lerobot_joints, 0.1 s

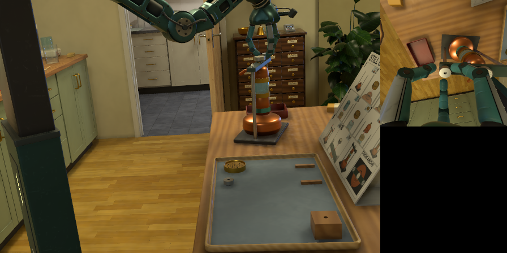R joints 7 45 78 11 -84 167, 651 -51 261, 1 1 -100, -99 -15 -1, 36, tips 0 -26 153, 23 13 152, -23 13 153. Torso joints 843. Base. Camera -284 -1184 484, 46 83 -30, 86 -50 -9
{"j1.pos": 7.3, "j2.pos": 44.7, "j3.pos": 78.2, "j4.pos": 10.7, "j5.pos": -83.7, "j6.pos": 166.5, "grip.pos": 24, "thumb_x.pos": 0.0, "thumb_y.pos": -26.1, "thumb_z.pos": 152.7, "index_x.pos": 22.6, "index_y.pos": 13.0, "index_z.pos": 152.0, "middle_x.pos": -22.6, "middle_y.pos": 13.0, "middle_z.pos": 152.7, "t1.pos": 842.7, "forward.pos": 0.0, "left.pos": 0.0, "turn_left.pos": 0.0}

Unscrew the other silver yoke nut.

{"j1.pos": 7.1, "j2.pos": 44.6, "j3.pos": 78.2, "j4.pos": 9.6, "j5.pos": -83.5, "j6.pos": 167.8, "grip.pos": 24, "thumb_x.pos": 0.0, "thumb_y.pos": -26.1, "thumb_z.pos": 152.7, "index_x.pos": 23.3, "index_y.pos": 13.1, "index_z.pos": 152.0, "middle_x.pos": -22.5, "middle_y.pos": 13.0, "middle_z.pos": 152.7, "t1.pos": 842.7, "forward.pos": 0.0, "left.pos": 0.0, "turn_left.pos": 0.0}
